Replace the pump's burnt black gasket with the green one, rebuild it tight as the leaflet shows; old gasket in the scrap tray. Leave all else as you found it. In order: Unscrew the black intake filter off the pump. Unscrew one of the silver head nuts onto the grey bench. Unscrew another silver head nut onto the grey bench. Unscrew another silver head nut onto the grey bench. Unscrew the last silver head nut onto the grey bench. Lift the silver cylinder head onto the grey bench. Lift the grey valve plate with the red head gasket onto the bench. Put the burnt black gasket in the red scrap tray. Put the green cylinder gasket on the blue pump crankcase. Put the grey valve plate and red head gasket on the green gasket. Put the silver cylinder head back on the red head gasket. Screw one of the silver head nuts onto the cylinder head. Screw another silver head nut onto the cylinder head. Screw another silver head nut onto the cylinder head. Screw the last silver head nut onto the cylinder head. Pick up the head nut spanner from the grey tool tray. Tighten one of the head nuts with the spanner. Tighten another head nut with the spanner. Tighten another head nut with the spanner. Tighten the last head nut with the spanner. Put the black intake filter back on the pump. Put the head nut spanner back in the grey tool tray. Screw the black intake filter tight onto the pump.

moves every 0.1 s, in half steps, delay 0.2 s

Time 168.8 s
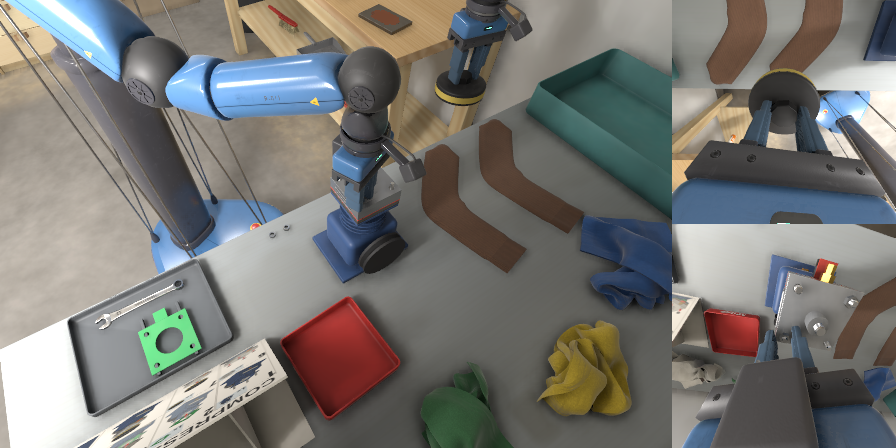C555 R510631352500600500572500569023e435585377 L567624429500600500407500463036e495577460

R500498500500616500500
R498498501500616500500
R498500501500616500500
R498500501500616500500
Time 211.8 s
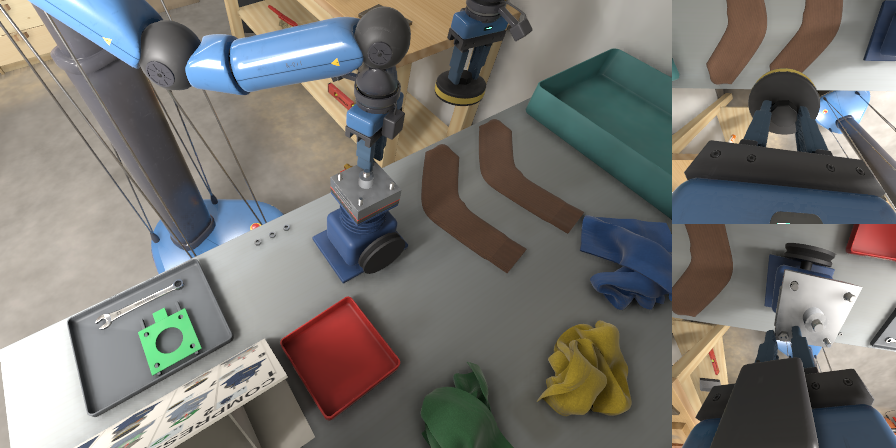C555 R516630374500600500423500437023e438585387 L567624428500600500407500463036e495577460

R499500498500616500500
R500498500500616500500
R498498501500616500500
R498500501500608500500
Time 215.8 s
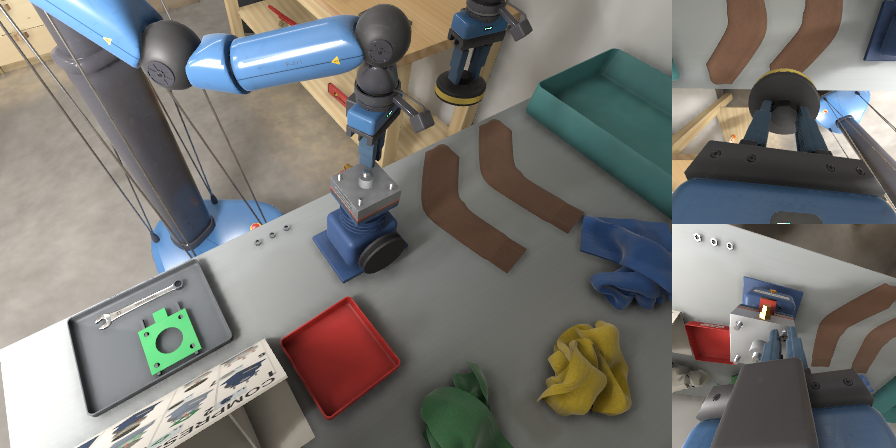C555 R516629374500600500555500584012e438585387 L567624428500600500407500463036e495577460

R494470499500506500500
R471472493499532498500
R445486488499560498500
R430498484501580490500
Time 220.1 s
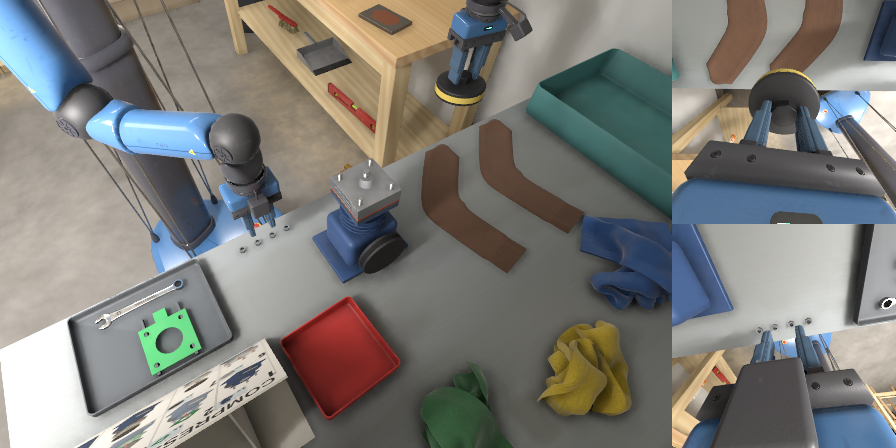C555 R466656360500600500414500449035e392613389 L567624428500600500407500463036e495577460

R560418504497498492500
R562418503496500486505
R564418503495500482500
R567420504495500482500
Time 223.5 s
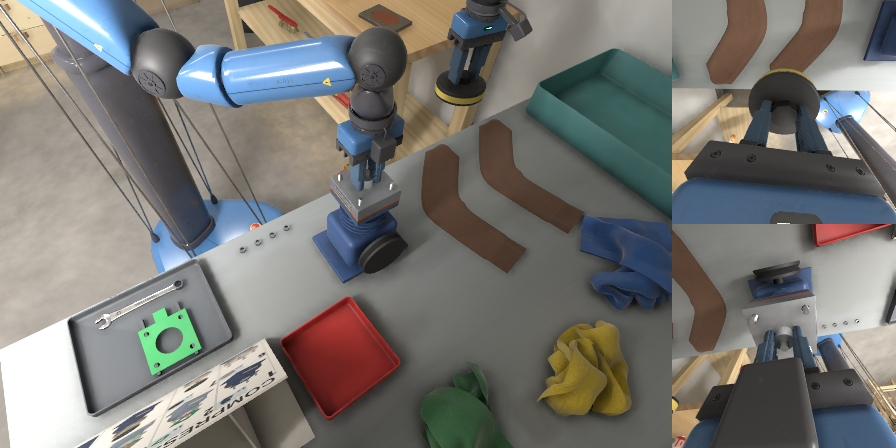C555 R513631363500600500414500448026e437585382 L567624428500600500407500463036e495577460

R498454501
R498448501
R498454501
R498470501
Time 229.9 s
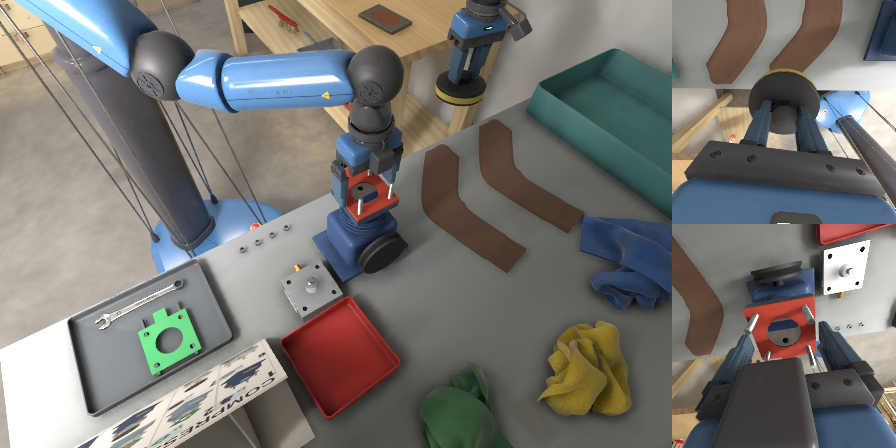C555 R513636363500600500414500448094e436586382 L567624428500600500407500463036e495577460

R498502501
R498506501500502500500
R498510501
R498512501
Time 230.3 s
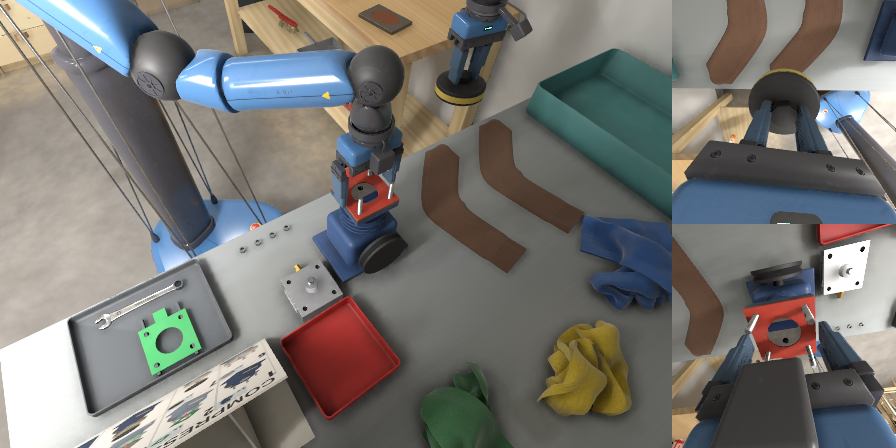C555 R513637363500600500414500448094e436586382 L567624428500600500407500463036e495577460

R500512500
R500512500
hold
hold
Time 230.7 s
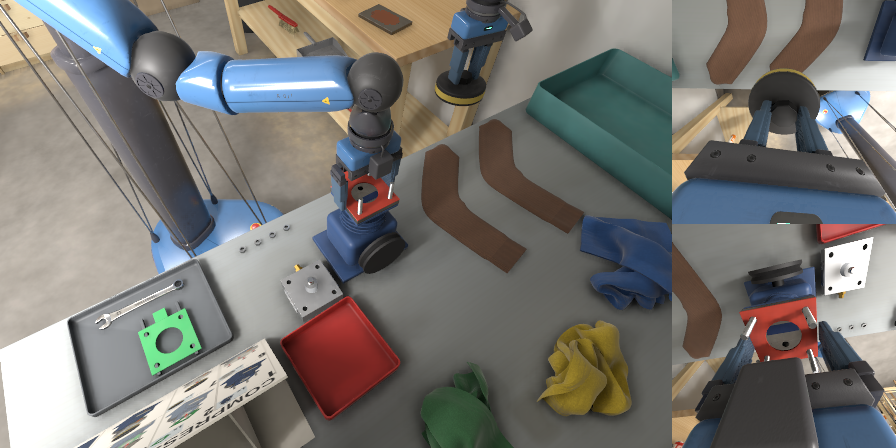C555 R513640363500600500414500449094e436586382 L567624428500600500407500463036e495577460

hold
R498500501500500500460
R498500501500500500460
R500500500500500500460
R500498500
R500498500500500500460
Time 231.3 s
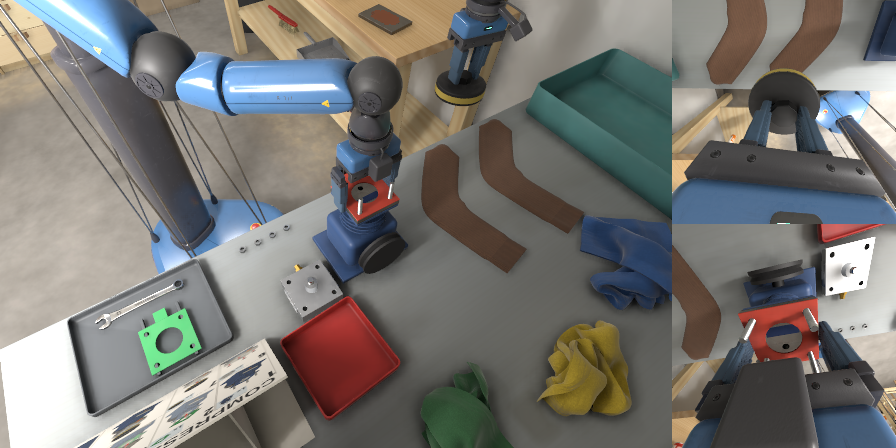C555 R513641363500600500414500449094e436586382 L567624428500600500407500463036e495577460

R500498500500500500490
R500498500500500500490
R500498500500500500490
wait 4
R500490500
R500482500
R500472500
R498464501
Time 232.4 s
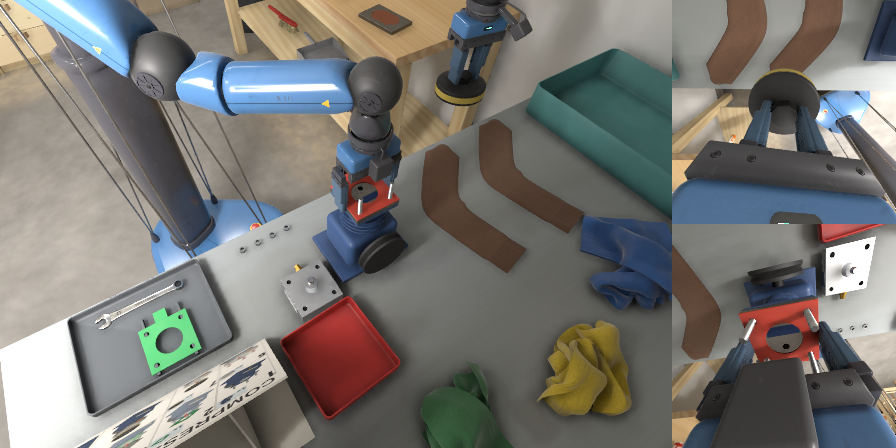C555 R513640363500600500414500449092e436586382 L567624428500600500407500463036e495577460

R498454501
R498452501
R498454501
R498460501
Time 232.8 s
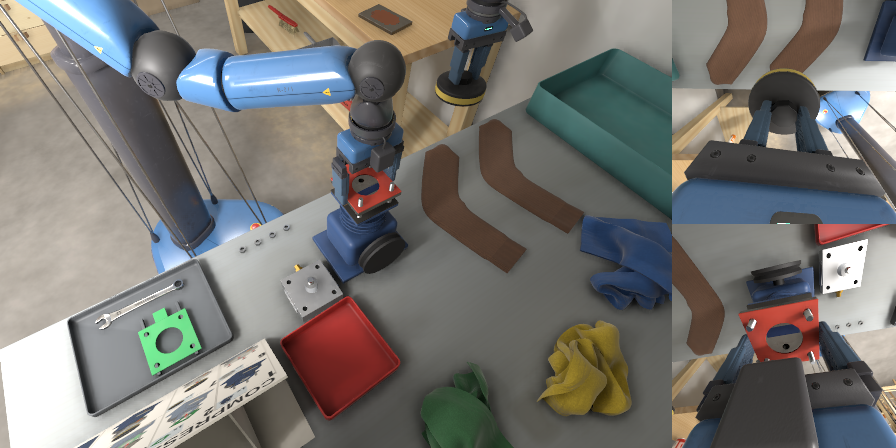C555 R513632363500600500414500449092e436585382 L567624428500600500407500463036e495577460

R500474500
hold
hold
hold
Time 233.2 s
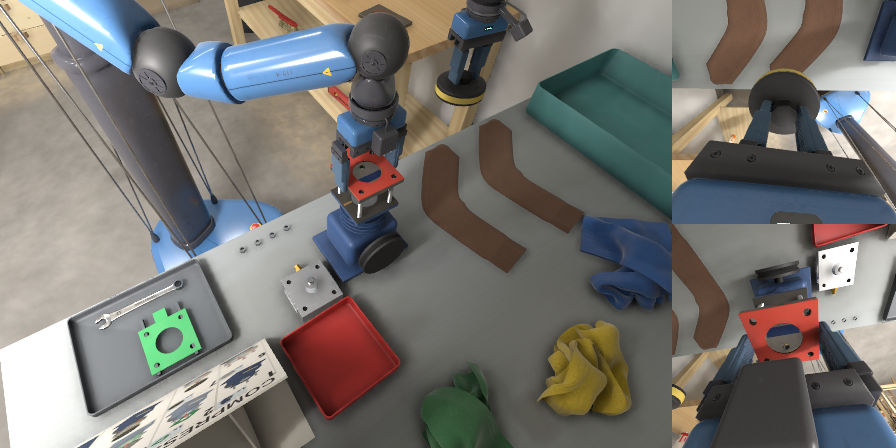C555 R513626363500600500414500449092e437584382 L567624428500600500407500463036e495577460

hold
hold
R497496502
hold
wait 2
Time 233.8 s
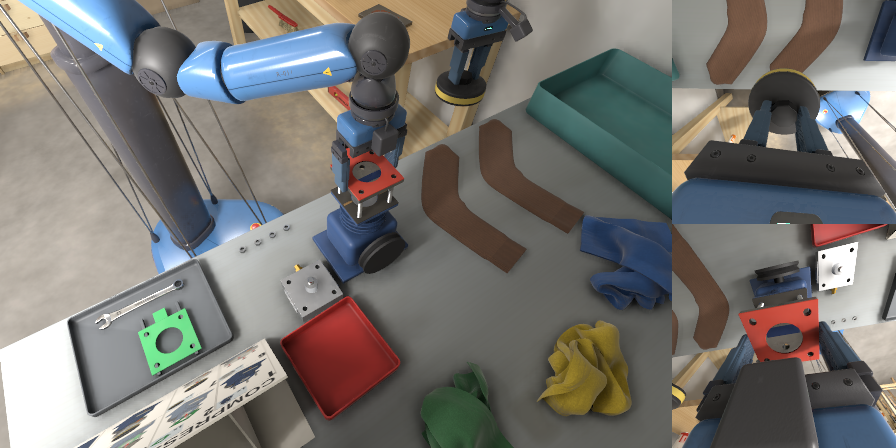C555 R513626363500600500414500449092e437585382 L567624428500600500407500463036e495577460

R471486488
R440480475501500497500
R423490462497500488500
R412502457493500483500
R409514457494500487500
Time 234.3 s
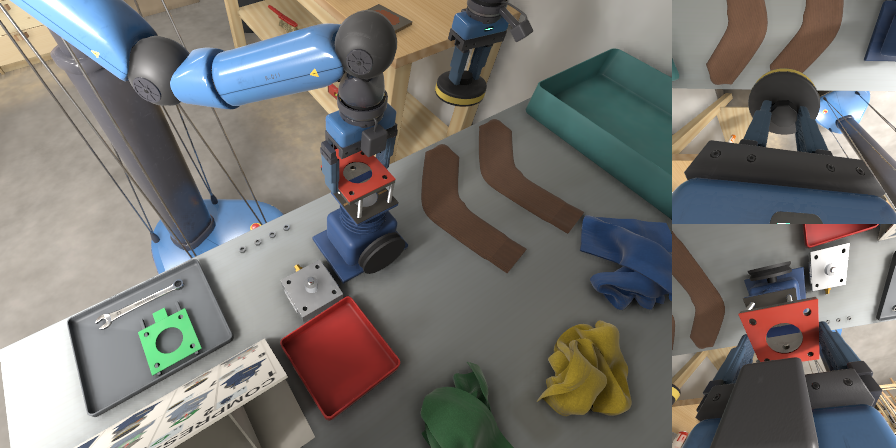C555 R505624359502600500414502449092e428593380 L568624429500600500407500463036e495577460

R414526461497500495500
R423544467501500504500
R431558471503500512500
R438572474504500514500
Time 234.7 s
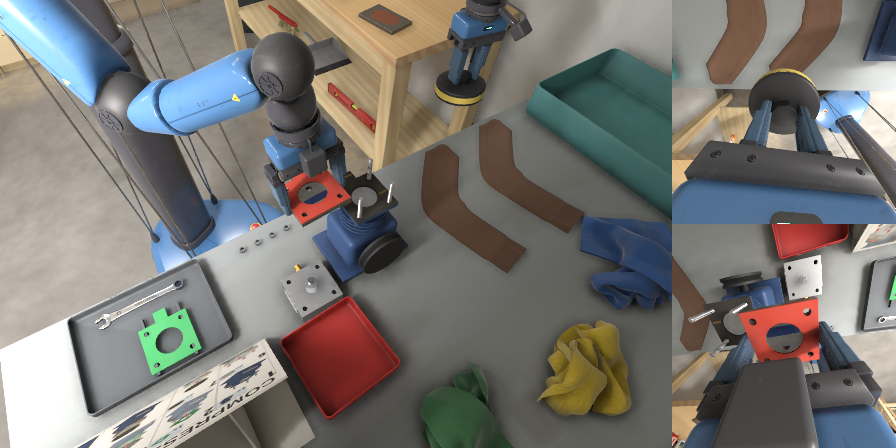C555 R486629350510599497415507448092e411604380 L567624428500600500407500463036e495577460

R441580476506500513500
R444582477503500508500
R444584477
R445584478500498500500
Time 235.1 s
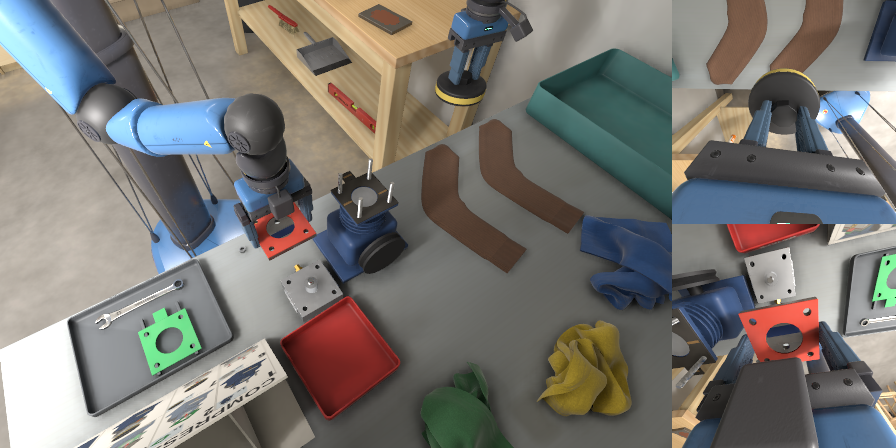C555 R473647344501600501414501448092e402608381 L568624428500600500407500463036e495577460

R448582479
R452580479
R459576481
R477564491
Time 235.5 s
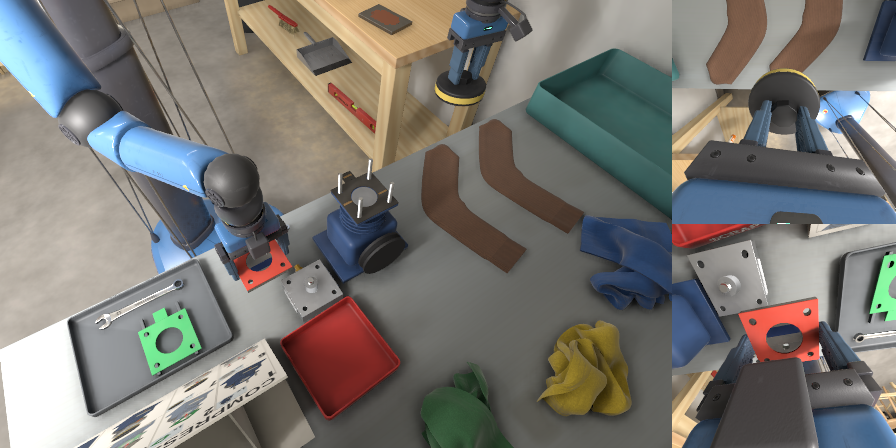C555 R461667339500600501415501448092e393612383 L567624428500600500407500463036e495577460

R492552498
R498532501
R500514500
hold
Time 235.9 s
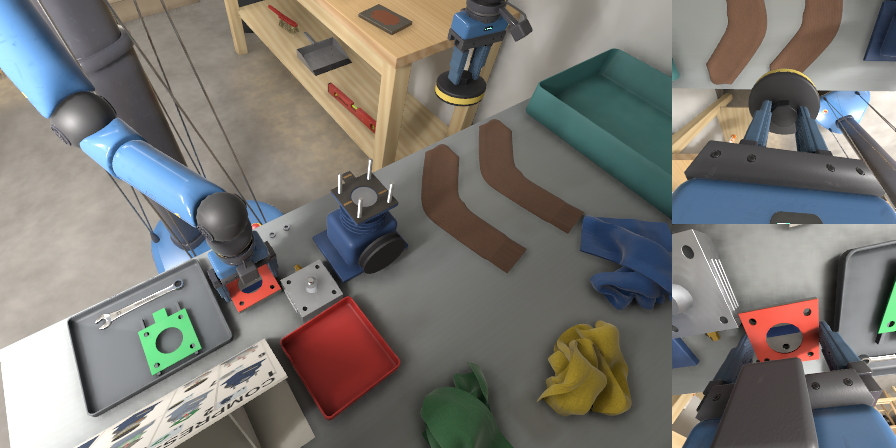C555 R456681337500600501415500448092e392612383 L567624428500600500407500463036e495577460

hold
hold
hold
hold
R501498502
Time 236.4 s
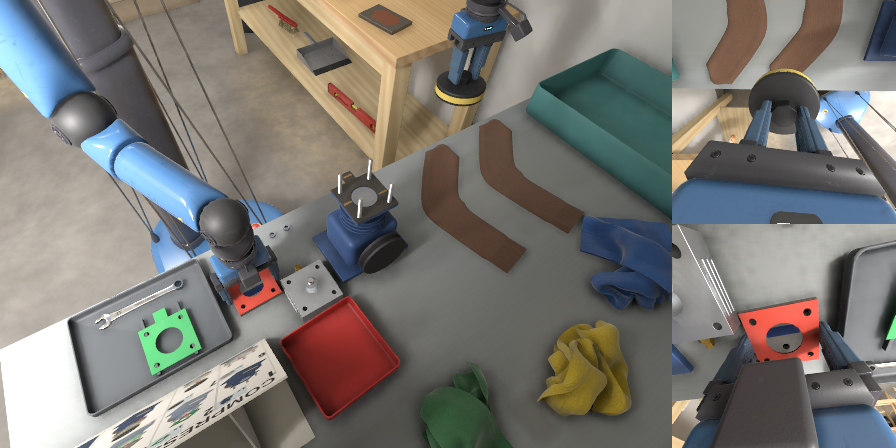C555 R457682337500600501415500448092e392612383 L567624428500600500407500463036e495577460

hold
hold
hold
R500500500500500500510
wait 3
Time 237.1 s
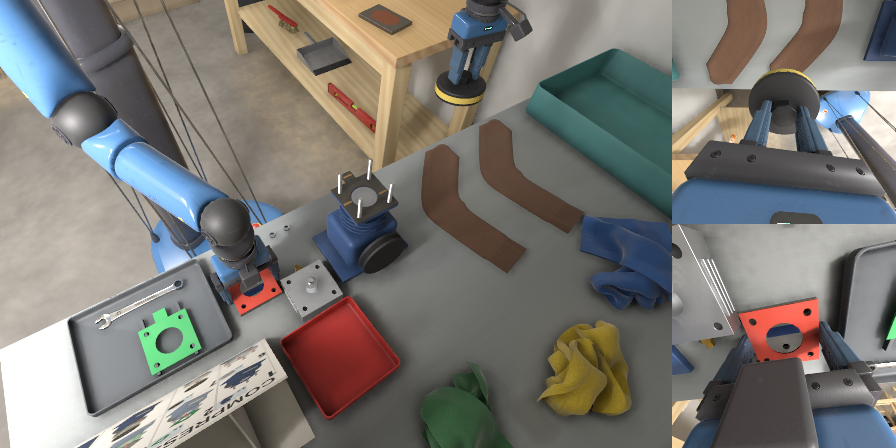C555 R457682337500600500415500448092e392612382 L567624428500600500407500463036e495577460

hold
hold
hold
R502468503
R506436506
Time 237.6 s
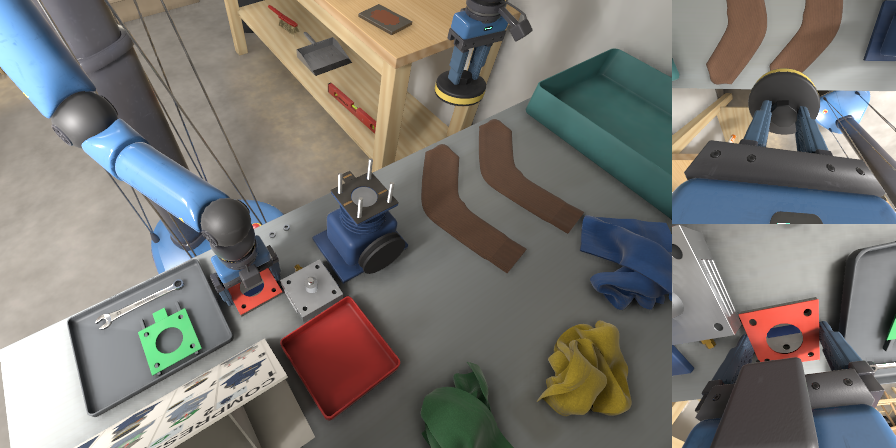C555 R457683337500600500415500448094e392612382 L567624428500600500407500463036e495577460

R517418515
R526410526
R532404527
R535404527
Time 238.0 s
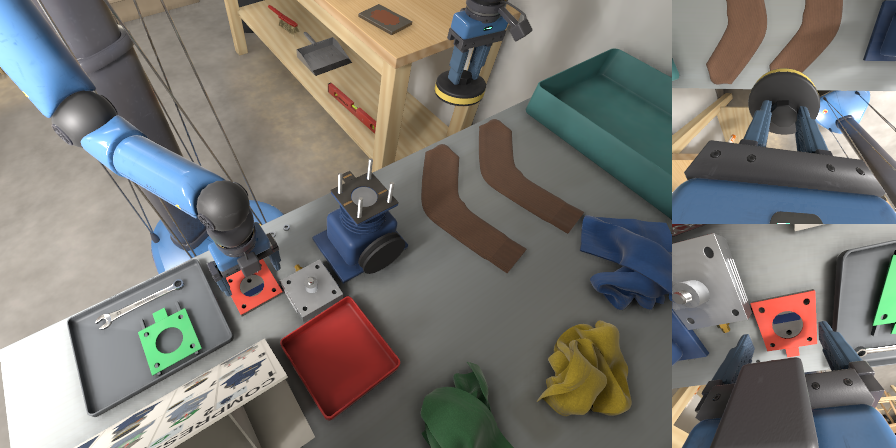C555 R460668339500600500415500448094e393612383 L567624428500600500407500463036e495577460

R535402527499500498500
R535404527498502494500
R541410530496502486500
R548420533491500479489
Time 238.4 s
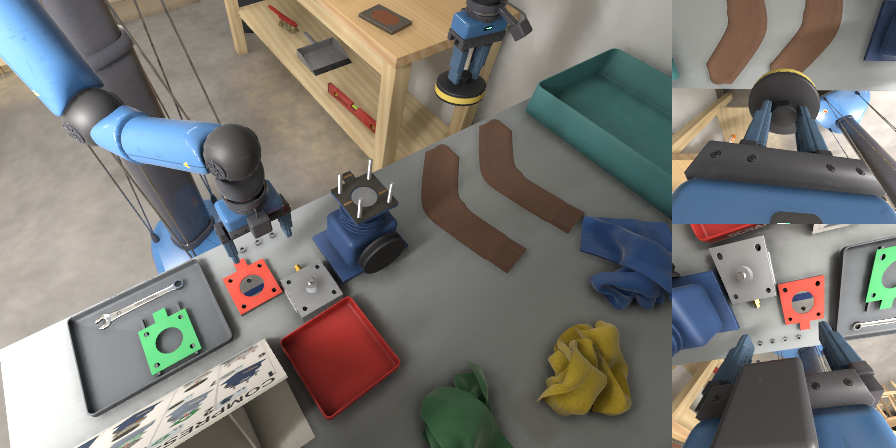C555 R467647345502600499415501448094e399610383 L567624428500600500407500463036e495577460

R554434539493500483500
R562450548497500488472
R571470557501500494500
R575484563504500502461
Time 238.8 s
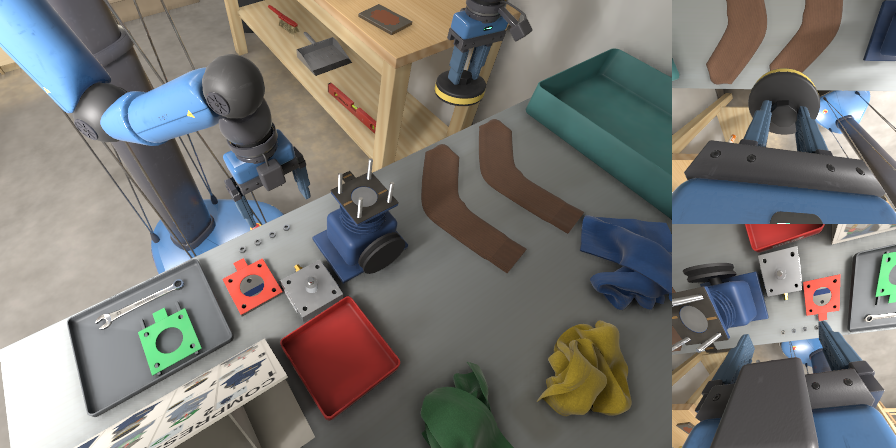C555 R479630353514599494415509448094e405608384 L567624428500600500407500463036e495577460

R579490566505500508500
R576494565508500512478
R564502558507500517500
R548514548505500518500
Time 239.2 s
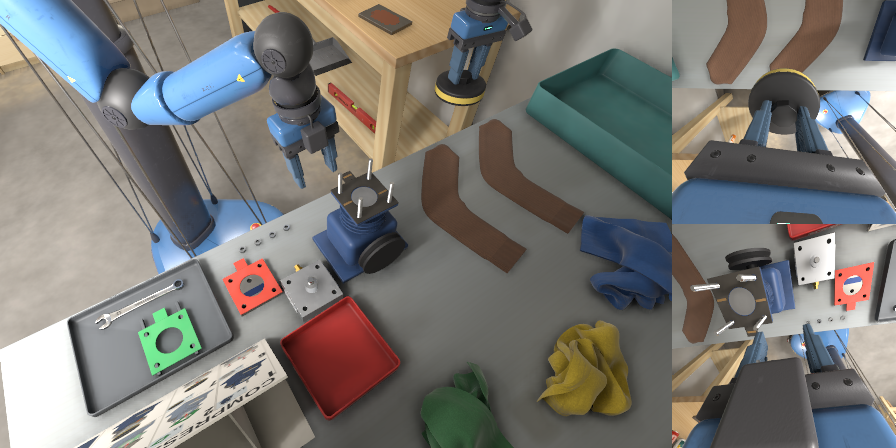C555 R496627367511599497415508449043e420600387 L567624428500600500407500463036e495577460

R529536529503500512500
R511552510
R500536500
R497512499501500497500
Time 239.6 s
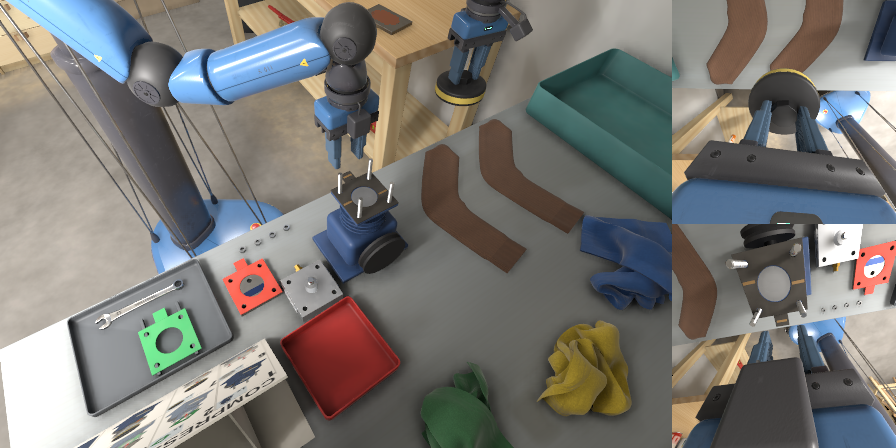C555 R505633376499600500414499449038e429594389 L568624429500600500407500463036e495577460

hold
hold
R498514501500498500497
R498528501500498500497
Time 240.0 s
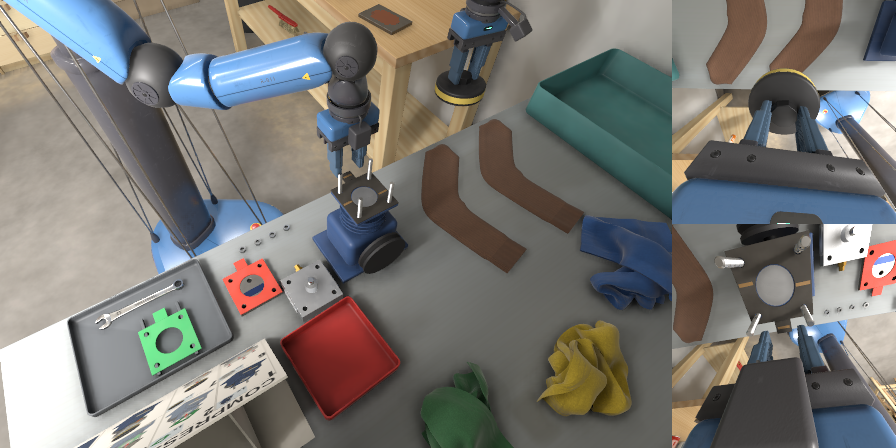C555 R505636376500600500414500449038e428595389 L567624428500600500407500463036e495577460

R500528500
R499520498
hold
hold
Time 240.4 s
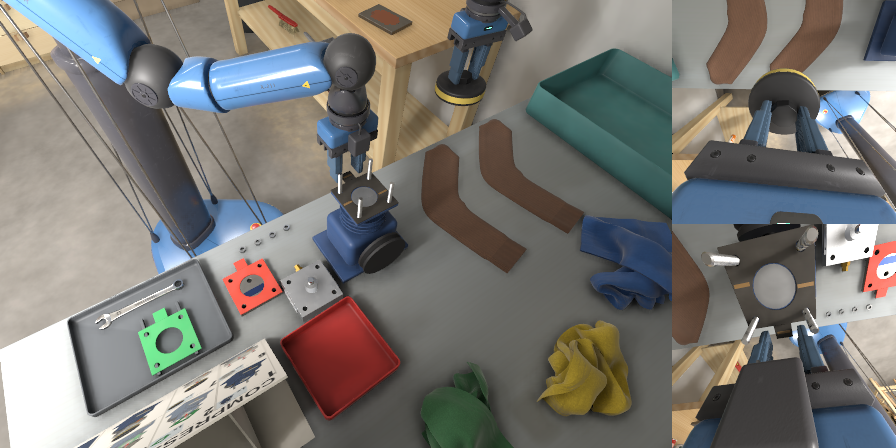C555 R505641376500600500415500448035e427596389 L567624429500600500407500463036e495577460

R498498501500500500465
hold
hold
R500500500
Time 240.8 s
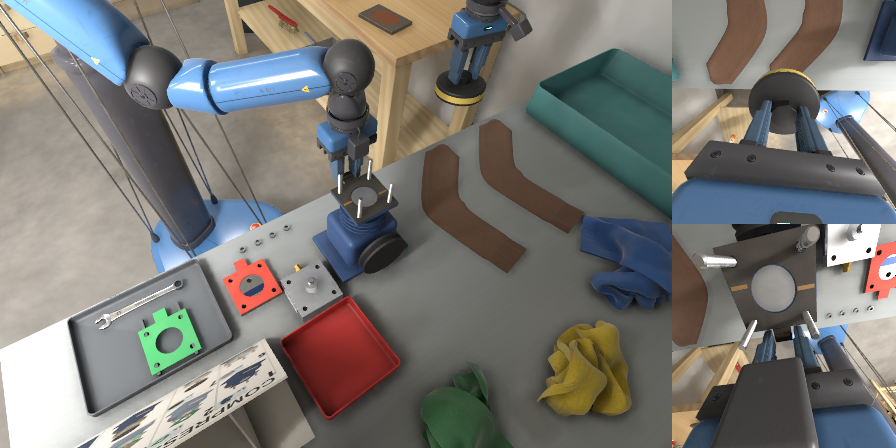C555 R505642376500600500415500448023e427596389 L567624428500600500407500463036e495577460

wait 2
R500494500
R500486500
R500476500
R500470500
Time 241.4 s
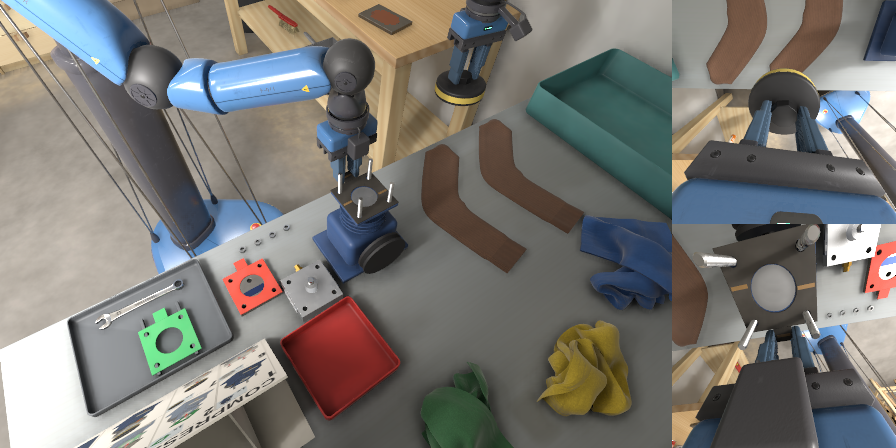C555 R505641376500600500415500448023e427595389 L567624428500600500407500463036e495577460

R498464501
R498462501
R498462501
R500464500500500500500
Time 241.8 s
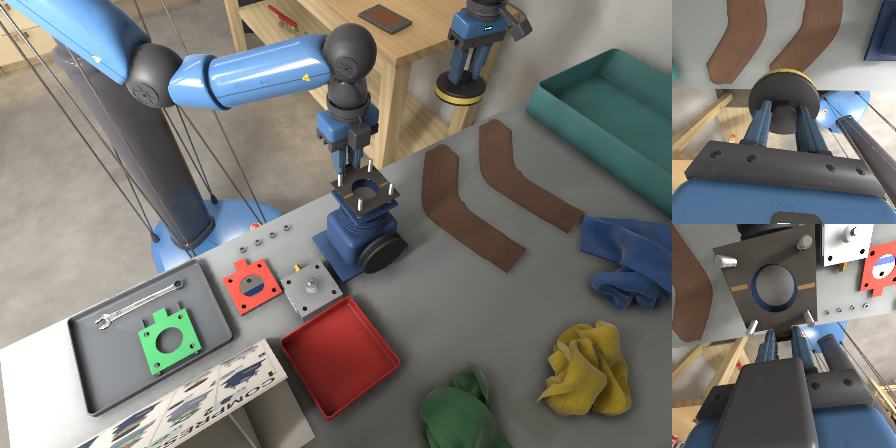C555 R505634376500600500415500448023e428594389 L567624428500600500407500463036e495577460

R502464499498500494500
R502466499498500489500
R500478500499500491500
hold
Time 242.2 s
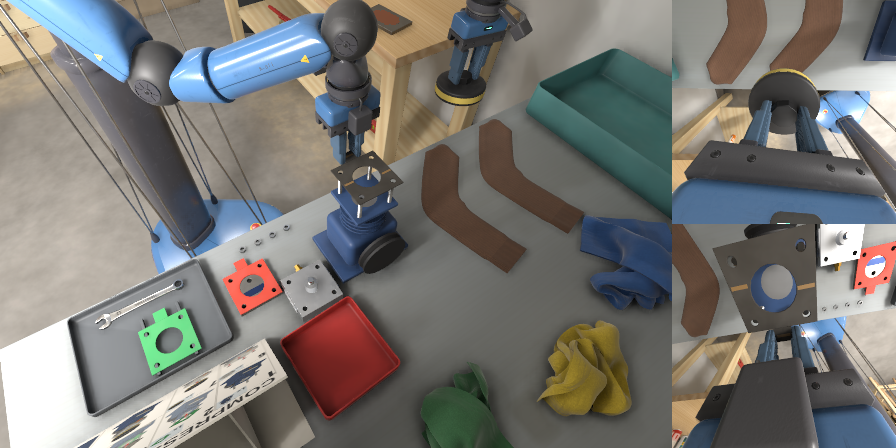C555 R505626376503600499415503448023e428594389 L567624428500600500407500463036e495577460

hold
hold
hold
hold
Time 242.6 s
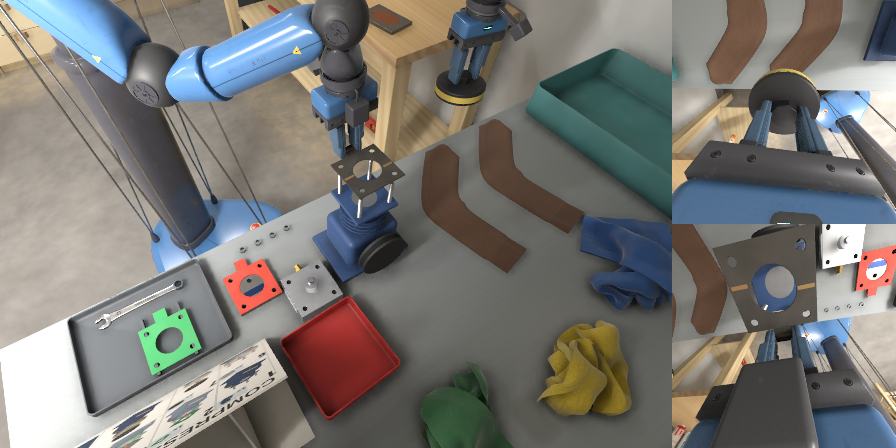C555 R505625376506600499415505448023e428595389 L567624428500600500407500463036e495577460

B502500500
B507500500
B513499500
B518498500
B522498500
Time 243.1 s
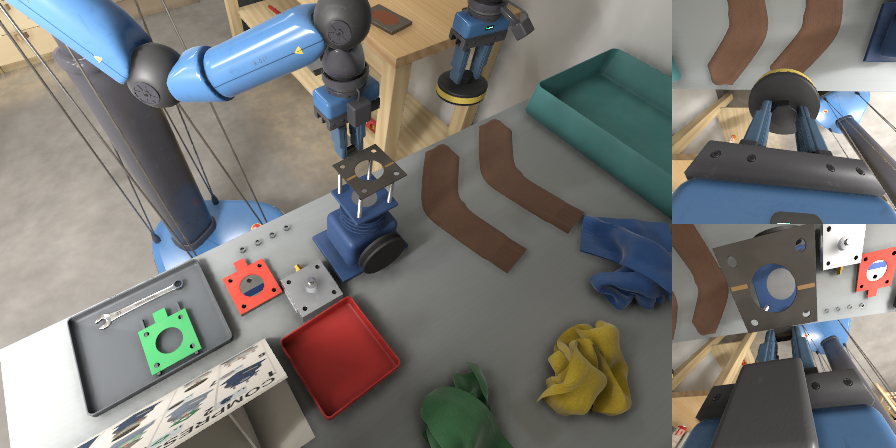C555 R507624375506600499415505448023e431595387 L569623427500600499407500463036e497577458

B524499499
B523499499
B518499500
B512499500
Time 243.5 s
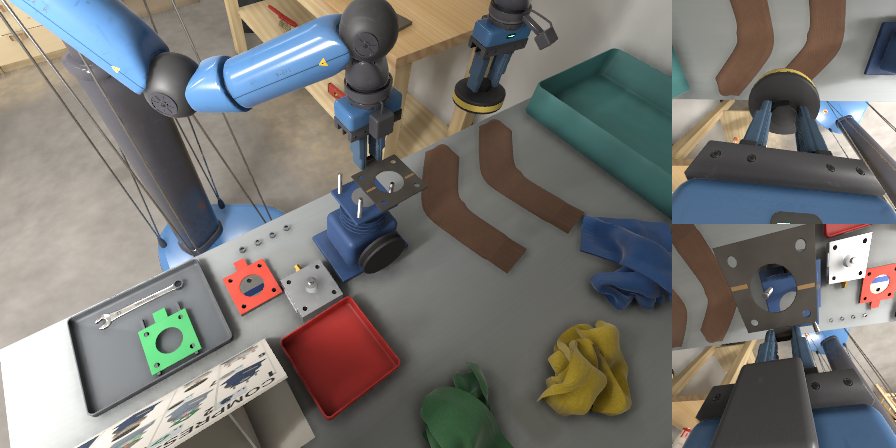C555 R516625368506600499415505448023e439595381 L579624420500600500407500464036e506577452

B505499500
hold
hold
hold
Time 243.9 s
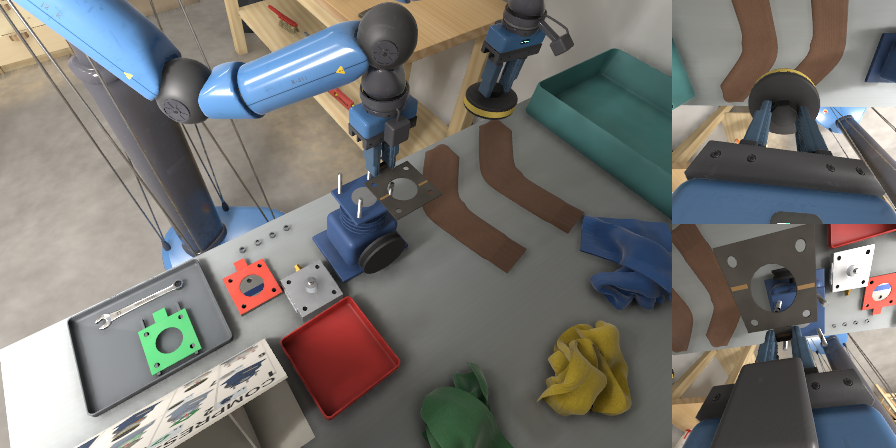C555 R519625366506600499415505448023e441595379 L581624419500600500407500463036e508577451

hold
hold
R485502459
R467504424
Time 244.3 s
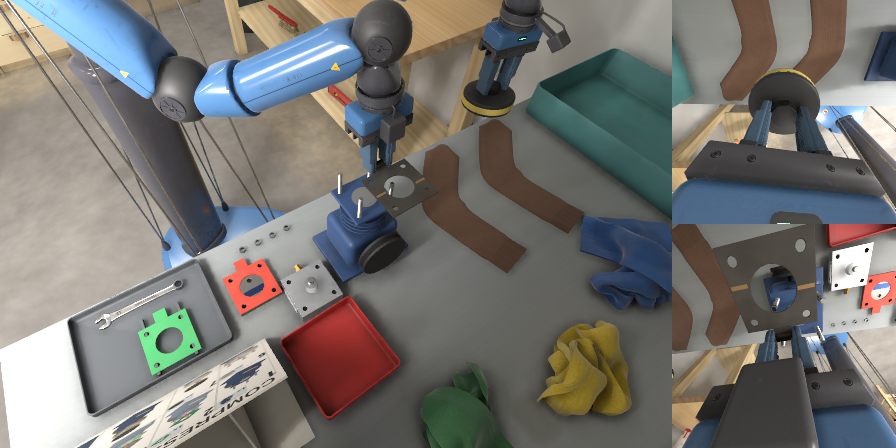C555 R518625366506600499415505448023e441595379 L580624419500600500407500463036e508577451

R459506412499498498500
R459508412
R461516415499498503500
R467528421502498506500
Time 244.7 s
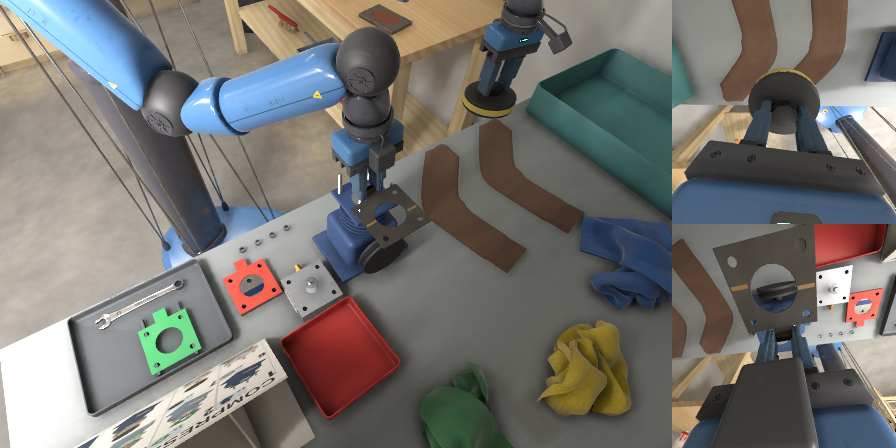C555 R511626348507600499415505447023e436597372 L580624419500600500407500463036e508577451

R471542430
R474554435499498503500
R472564439498498504500
R472570442
